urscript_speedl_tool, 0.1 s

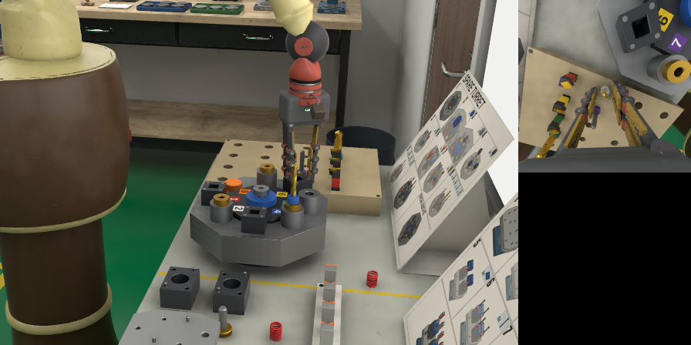R 96 545 1216, 0 100 0, -95 0 -30, 31. Base. Camera 572, 1 41 91, 100 -2 0

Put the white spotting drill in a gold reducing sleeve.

speedl(in_tool([0.003, 0.002, 0.010, 0.00, 0.00, 0.00]), a=5)
rq_move(237)
set_base([0.000, 0.000, 0.00])
